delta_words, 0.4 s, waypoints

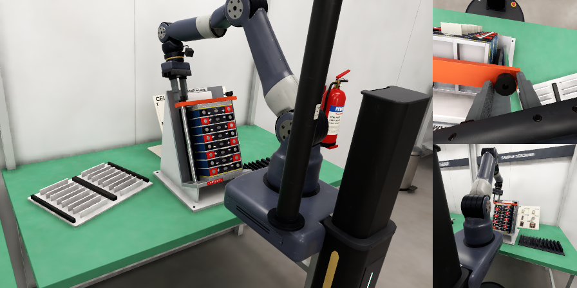R -94 351 1200, 24 91 -34, -52 -17 -84, 36. Base. Camera 704, 3 40 92, 100 -8 0

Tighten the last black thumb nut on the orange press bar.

R right 0 tipnear 1 ccw 3 tipleft 1 open 2 B500500500
